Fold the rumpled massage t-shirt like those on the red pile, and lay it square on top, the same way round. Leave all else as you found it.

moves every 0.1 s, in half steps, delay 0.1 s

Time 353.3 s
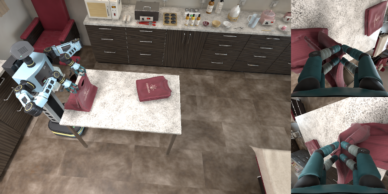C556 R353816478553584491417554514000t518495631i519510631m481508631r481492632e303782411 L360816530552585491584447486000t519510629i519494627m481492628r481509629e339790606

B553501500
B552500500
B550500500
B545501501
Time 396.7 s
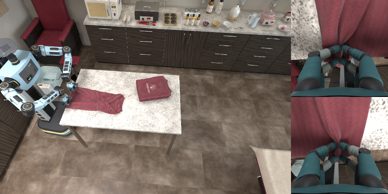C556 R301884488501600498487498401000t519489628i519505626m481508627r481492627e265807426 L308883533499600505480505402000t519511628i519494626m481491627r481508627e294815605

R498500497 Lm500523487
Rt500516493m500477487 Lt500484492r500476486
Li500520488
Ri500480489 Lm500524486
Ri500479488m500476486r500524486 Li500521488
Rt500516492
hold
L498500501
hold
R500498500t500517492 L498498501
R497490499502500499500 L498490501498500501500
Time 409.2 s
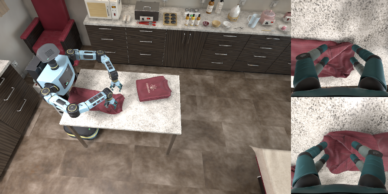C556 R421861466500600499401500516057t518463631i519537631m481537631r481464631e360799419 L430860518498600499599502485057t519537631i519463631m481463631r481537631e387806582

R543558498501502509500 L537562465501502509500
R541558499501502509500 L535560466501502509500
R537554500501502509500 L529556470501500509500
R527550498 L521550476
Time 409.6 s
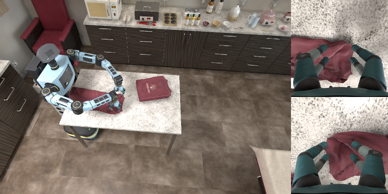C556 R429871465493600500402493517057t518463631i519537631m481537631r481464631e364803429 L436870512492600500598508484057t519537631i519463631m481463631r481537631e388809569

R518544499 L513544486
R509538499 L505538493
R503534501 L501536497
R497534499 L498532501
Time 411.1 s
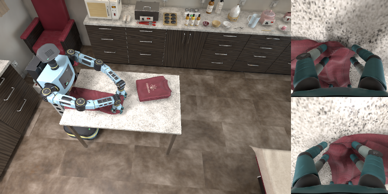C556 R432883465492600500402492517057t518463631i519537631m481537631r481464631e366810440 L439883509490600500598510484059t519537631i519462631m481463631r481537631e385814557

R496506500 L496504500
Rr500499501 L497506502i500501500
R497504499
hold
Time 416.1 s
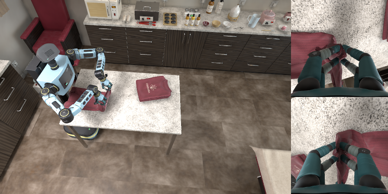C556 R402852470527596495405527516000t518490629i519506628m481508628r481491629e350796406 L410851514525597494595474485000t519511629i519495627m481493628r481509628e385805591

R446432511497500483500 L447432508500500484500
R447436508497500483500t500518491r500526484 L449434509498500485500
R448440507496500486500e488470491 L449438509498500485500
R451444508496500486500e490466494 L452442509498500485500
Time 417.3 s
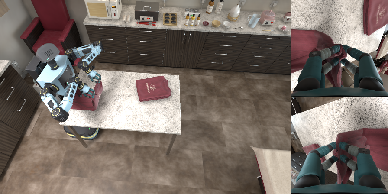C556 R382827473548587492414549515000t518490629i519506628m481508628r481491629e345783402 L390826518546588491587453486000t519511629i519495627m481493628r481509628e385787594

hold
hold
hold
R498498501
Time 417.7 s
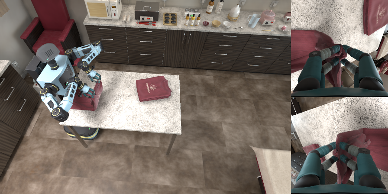C556 R382827473548587491414548515000t518490629i519506628m481508628r481491629e345783402 L390826518546588491587453486000t519511629i519495627m481493628r481509628e385787594

R500498500 L498498501
R503498501 L500498500 B499500500
R503498501 L503498501 B497500500
R504498500 L504498500 B496500500
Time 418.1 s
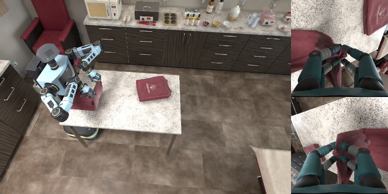C556 R382827473548588491414548515000t518490629i519506628m481508628r481491629e344783402 L390826518546589491587453486000t519511629i519495627m481493628r481509628e384787594

R504498500 L506498499 B496500500
R509498499 L511498498 B495500500
R512500497 L512500497 B494500500
R515500498 L513500499499500498500 B494500500
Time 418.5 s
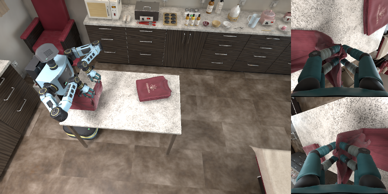C556 R382827473548588491414548515000t518490629i519506628m481508628r481491629e343784402 L390826518546589491587453486000t519511629i519495627m481493628r481509628e383787594

R515498498 L515498498 B493500500
R518498499 L519498496 B492500500
R520498498 L520498498 B491500500
R521498497 L521500497 B490500500
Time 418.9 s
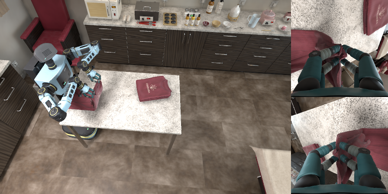C556 R382827473547588491414548515000t519490629i519506628m481508628r481491629e339784403 L390826518546588491587453486000t519511629i519495627m481493628r481509628e379787595

R523498496 L524500498 B489500500
R526498497 L526498497 B489500500
R528498496 L526498497 B489500500
R529500495 L529498495 B488500500
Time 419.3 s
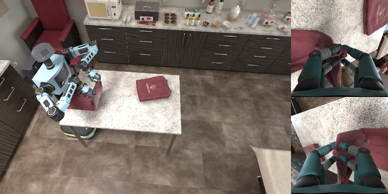C556 R382827473547588491414548515000t519490629i519506628m481508628r481491629e335785404 L390826518546588491587453486000t519511629i519495627m481493628r481509628e374788596

R529500495 L531500494 B487500500
R532498495 L532498495 B486499500
R532498495 L532498495 B486499500
R534498494 L532498495 B486500500
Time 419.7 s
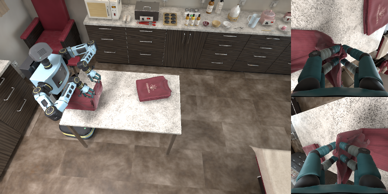C556 R382827473547588491414548515000t519490629i519506628m481508628r481491629e331785405 L390826518546588491587453486000t519511629i519495627m481493628r481509628e370788596

R535500493 L536500495 B485500500
R539500496 L539500496 B484500500
R538498494 L539498496 B484500500
R538498494 L538498494 B484500500
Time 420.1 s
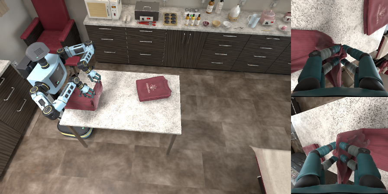C556 R382827473547588491413548515000t519490629i519506628m481508628r481491629e326786407 L390826518546588491587453486000t519511629i519495627m481493628r481509628e364788597

R540498493 L541498495 B484500500
R540498493 L540498493 B483500500
R541498495 L541498495 B483500500
R541498495 L541498495 B483500500
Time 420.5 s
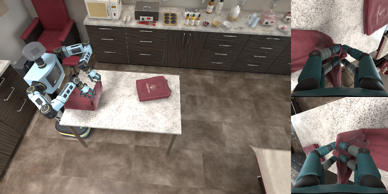C556 R382827473547588491413548515000t519490629i519506628m481508628r481491629e319786411 L390826518546588491587453486000t519511629i519495627m481493628r481509628e356789596

R543498494 L541498495 B483500500
R543498494e508494509 L543498494 B482500500
R543498494e512496514 L543498494 B482500500
R543498494e512500514 L543498494 B482499500
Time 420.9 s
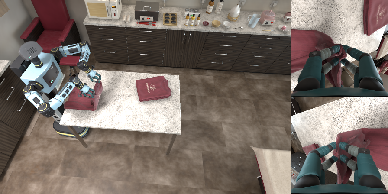C556 R382827473547588491413548515000t519490629i519506628m481508628r481491629e315786413 L390826518546588491587453486000t519511629i519495627m481493628r481509628e351789596

R542498492e512502514 L543498494 B483499500
R542500492 L543500494 B483500500
R543498494 L542500492 B483500500
R544498495 L541498495 B482500500
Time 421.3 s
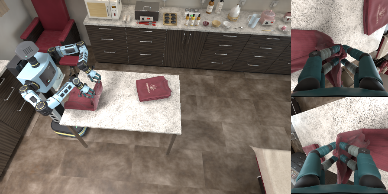C556 R382827473547588491413548515000t519490629i519506628m481508628r481491629e309786417 L390826518546588491587453486000t519511629i519495627m481493628r481509628e342789594

R541498495 L541498495 B483500500
R540498493 L540498493 B483500500
R540498493 L541500495 B483500500
R540498493 L540500493 B484500500
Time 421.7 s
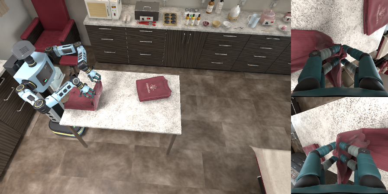C556 R382827473547588491413548515000t519490629i519506628m481508628r481491629e304786422 L390826518546588491587453486000t519511629i519495627m481493628r481509628e336789592

R538498494 L539498496 B485500500
R538498494 L538498494 B485500500
R536498495 L536498495 B485500500
R534498494 L535498496 B485500500
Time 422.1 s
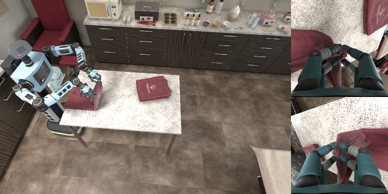C556 R382827473547588491413548515000t519490629i519506628m481508628r481491629e301787425 L390826518546588491587453486000t519511629i519495627m481493628r481509628e331789590

R532498495 L532498495 B485500500
R532498495 L532498495 B486500500
R532498495 L532498495 B487499500
R532498495 L530498496 B488499500
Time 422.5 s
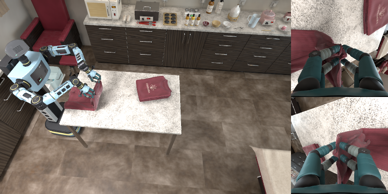C556 R382827473547588491413548515000t519490629i519506628m481508628r481491629e296787430 L390826518546588491587453486000t519511629i519495627m481493628r481509628e326789587

R529498495 L529498495 B489500500
R525498495 L526498497 B489500500
R524498498 L524498498 B489500500
R521498497 L521498497 B490500501
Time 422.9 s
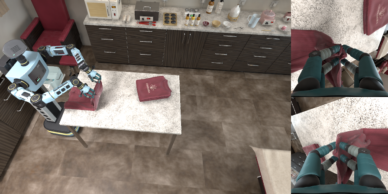C556 R383827473547588492413548515000t519490629i519506628m481508628r481491629e293787434 L391826518546588491587453486000t519511629i519495627m481493628r481509628e321789583

R520498495 L520498498 B491500500
R520498498 L520498498 B492500500
R519498496 L518498499 B493500500
R515498498 L515498498 B494500500
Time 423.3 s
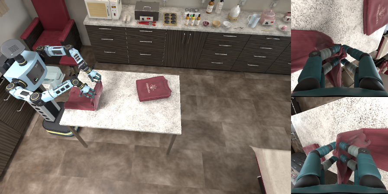C556 R383827473547588492414548515000t519490629i519506628m481508628r481491629e291787438 L391826518546588491587453486000t519511629i519495627m481493628r481509628e317789581

R512498497 L513498499 B494500500
R511498498 L511498498 B495500500
R506498499 L508498498 B496500500
R507498500 L506498499 B497500500
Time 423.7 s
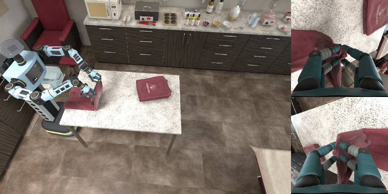C556 R383827473547588492414548515000t519490629i519506628m481508628r481491629e289787441 L391826518546588491587453486000t519511629i519495627m481493628r481509628e314789578

L504500500 B497500500
hold
R498498501 L498498501
L498498501
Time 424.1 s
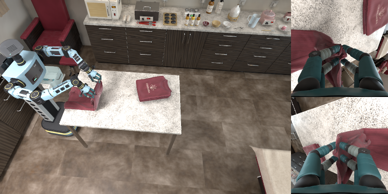C556 R383827473548588491414548515000t519490629i519506628m481508628r481491629e289787442 L391826518546588491587453486000t519511629i519495627m481493628r481509628e313789577

hold
hold
hold
hold
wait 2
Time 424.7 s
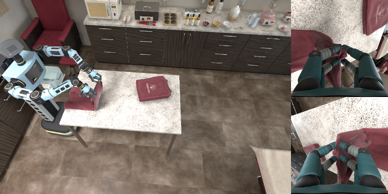C556 R383827473548588491414548515000t519490629i519506628m481508628r481491629e289787442 L392826518546588491587453486000t519511629i519495627m481493628r481509628e313789577

B495500500
B485500500
B471500500
B458500500
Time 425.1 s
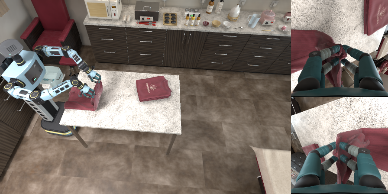C556 R381828473547588492413548515000t519490629i519506628m481508628r481491629e286787443 L389827518546588491587453486000t519511629i519495627m481493628r481509628e310789578

B448500500
B442500500
B438500500
B438500500
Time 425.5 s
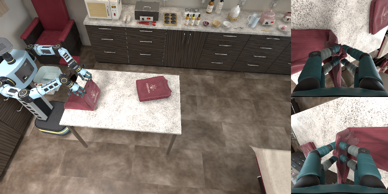C556 R353826478548587491414549515000t519490629i519506628m481508628r481491629e259787447 L361826523546588491587453486000t519511629i519495627m481493628r481509628e283789582

B441501500
B448501500
B457500500
B469500500
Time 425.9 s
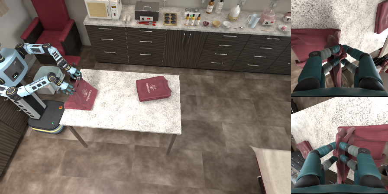C556 R332826482548587491414549515000t519490629i519506628m481508628r481491629e241787451 L340826527547588491587453486000t519511629i519495627m481493628r481509628e265789585

B483500500
hold
hold
hold
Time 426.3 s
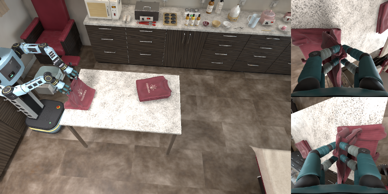C556 R327827483548588491414548515000t519490629i519506628m481508628r481491629e232787453 L335826528546588491587453486000t519511629i519495627m481493628r481509628e256789586

hold
hold
hold
hold
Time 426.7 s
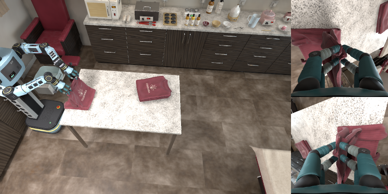C556 R326827483548587491414549515000t519490629i519506628m481508628r481491629e232787452 L335826528546588491587453486000t519511629i519495627m481493628r481509628e256789587

hold
hold
hold
R489508502500500496500 L489506504500500496500
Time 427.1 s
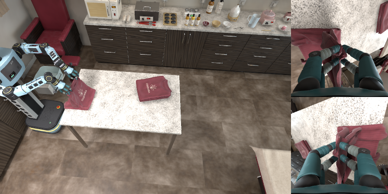C556 R327827483548588491414548515000t519490629i519506628m481508628r481491629e232787452 L335826528546588491587453486000t519511629i519495627m481493628r481509628e256789587

R482520501499500494500 L483516503499500494500
R476532502498500489500 L477530504498500489500
R471538503497500488500 L472540504497500488500
R468544505498500485500 L469548506498500485500
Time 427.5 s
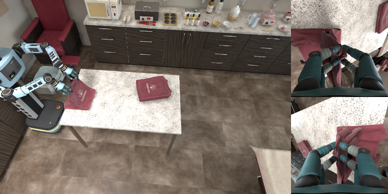C556 R324831483552585491416553514000t519490629i519506628m481508628r481491629e230789447 L332830528551585490584448486000t519511629i519495627m481493628r481509628e257791593

R465548504498500485500 L465552507498500485500
R464554505498500485500 L464554505498500485500
R465554504497500483500 L461556504497500483500
R464556505497500483500 L461558504497500483500
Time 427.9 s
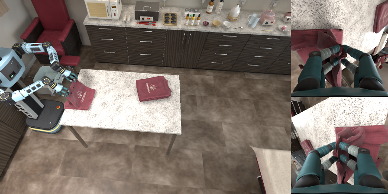C556 R320839483559580489421560514000t519490629i519506628m481508628r481490629e228792441 L328838529558581490580441487000t519511629i519495627m481493628r481509628e257795599

R464556505497500483500 L462560506497500483500
R462556506497500483500 L463558508497500483500
R464554505498500485500 L465556507498500485500
R466554506498500485500i500477486 L466552506496500486500
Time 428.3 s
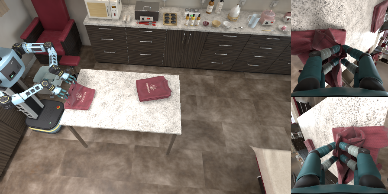C556 R314848484567574488427568512000t519489629i519506628m481507628r481490629e224797436 L322848530566574488573433488000t519511629i519495627m481493628r481509629e256800604

R469550506498500485500 L470548504496500486500
R472544504497500488500 L473542502497502488500
R477536504498500489500 L478534501498500489500
R485522502 L485522502
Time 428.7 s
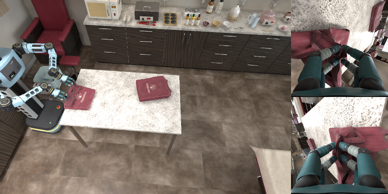C556 R309857485573567487434574512000t519489629i519506628m481507628r481490629e222803433 L317856530572568487568427489000t519511629i519495627m481493628r481509629e254806608

R491510501500500496500 L492512502500500496500
R496502500
hold
hold
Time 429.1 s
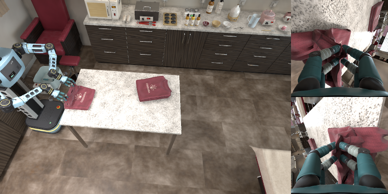C556 R308858485574566487435575511000t519489629i519506628m481507628r481490629e221804433 L316858530573567487566426489000t519511629i519495627m481493628r481509629e254807608

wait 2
L497496499
hold
R498496501e503498501 Le502500499
Re503500501
Re502506499 Le502508499
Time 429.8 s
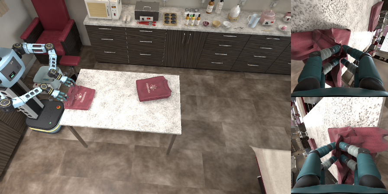C556 R308858485574566487435575511000t519489629i519506628m481507628r481490629e221804433 L316858530573567487566426489000t519511629i519495627m481493628r481509629e254807608

Re500510500 Le501510502
Re500512500 Le501512502
Re501514497 Le501514502
Re501516497 Le501516502
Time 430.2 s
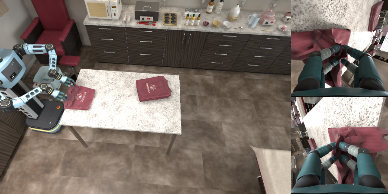C556 R308858485574566487435575511000t519489629i519506628m481507628r481490629e221805433 L316857530573567487566426489000t519511629i519495627m481493628r481509629e254808608

Re501518497 Le501518502
Re499520498 Le501518502
Re499520498 Le501520502
Re499522498 Le501522502
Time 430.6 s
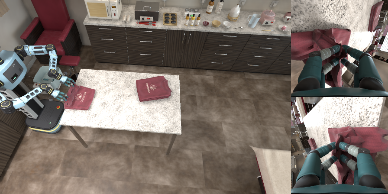C556 R308858485574566487435575512000t519489629i519506628m481507628r481490629e221809432 L316858530573567487566426489000t519511629i519495627m481493628r481509629e254811609

Re499522498 Le503522501
Re499526498 Le503526501
Re499528498 Le501528502
Re500530500 L498496501e501530502
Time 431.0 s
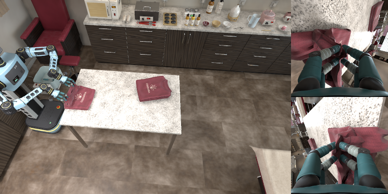C556 R308858485574566487435575511000t519489629i519506628m481507628r481490629e221813431 L316858530573567487566426489000t519511629i519495627m481493628r481509629e255816609

Re500530500 Le502530499
Re500532500 Le502532499
Re498528501 L498498501e502530499
Re500532500 Le499528498
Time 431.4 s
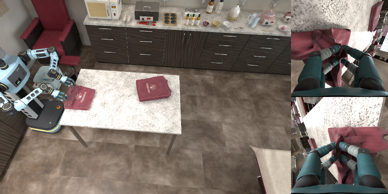C556 R308858485574566487435575511000t519489629i519506628m481507628r481490629e221818431 L316857530573567487566426489000t519511629i519495627m481493628r481509629e255820610

Re501530502 Le499526498
Re501530502 Le498526497
Re499530503 Le500530496
Re500532504 Le500534496
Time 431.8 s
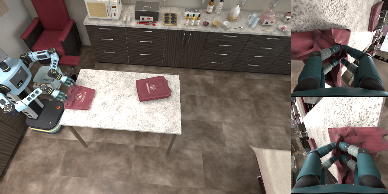C556 R308858485574566487435575511000t519489629i519506628m481507628r481490629e220821431 L316857530573567487566426489000t519511629i519495627m481493628r481509629e255824610

Re500534504 Le500536496
Re500534504 Le499534494
Re501536506 Le499534494
Re501536506 Le499534494
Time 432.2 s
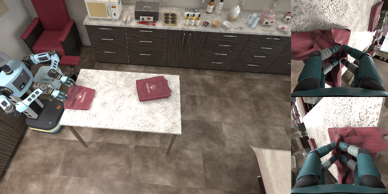C556 R308858485574566487435575511000t519489629i519506628m481507628r481490629e220827432 L316857530573567487566426489000t519511629i519495627m481493628r481509629e254829609

R498498501e501534506 Le498532492
Re502534508 Le499532491
Re502532508 Le499530491
Re501530506 Le499528491
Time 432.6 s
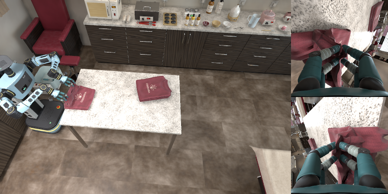C556 R308858485574566487435575511000t519489629i519506628m481507628r481490629e220832433 L316857530573567487566426489000t519511629i519495627m481493628r481509629e254834608

Re500526507 Le498526492
Re501530509 Le497528490
Re502532511 Le497532490
Re502534511 Le497532488
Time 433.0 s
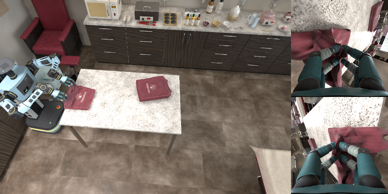C556 R308858485574566487435575511000t519489629i519506628m481507628r481490629e220837434 L316857530573567487566426489000t519511629i519495627m481493628r481509629e254839607

Re502532511 Le497532488
Re502532511 Le497530488
Re502530511 Le496530489
Re501530513 L498500501e496530489
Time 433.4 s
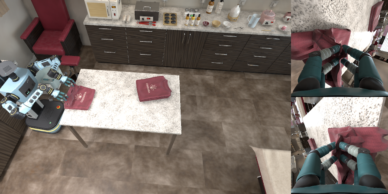C556 R308858485574566487435575511000t519489629i519506628m481507628r481490629e220842436 L316857530573567487566426489000t519511629i519495627m481493628r481509629e253844605

R498500501e501532513 Le495530487
Re502532515 Le495530484
Re502532515 Le495530484
Re502532515 Le495530484
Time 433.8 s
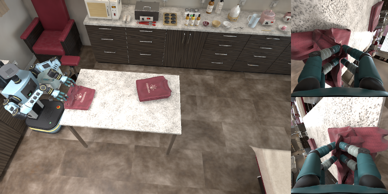C556 R308858485574566487435575511000t519489629i519506628m481507628r481490629e220847438 L316857530573567487566426489000t519511629i519495627m481493628r481509629e252849603

Re502528515 Le494526485
Re501526513 Le495524487
Re501522513 Le496520489
Re502520511 Le496518489
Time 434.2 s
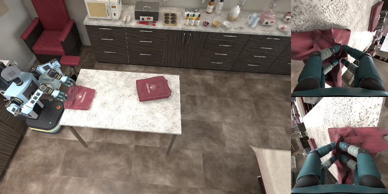C556 R308858485574566487435575511000t519489629i519506628m481507628r481490629e221853441 L316857530573567487566426489000t519511629i519495627m481493628r481509629e251854600

Re501518509 Le497518490
Re501516509 L498500501e497516490
Re501514509 Le498514492
Re500512507 L498500501e498512492
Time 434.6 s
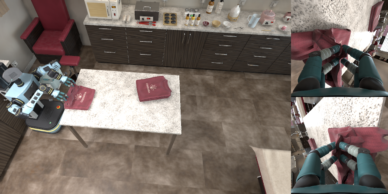C556 R308858485574566487435575511000t519489629i519506628m481507628r481490629e221855442 L316857530573567487566426489000t519511629i519495627m481493628r481509629e250856599

R498500501 Le498510492
hold
hold
hold
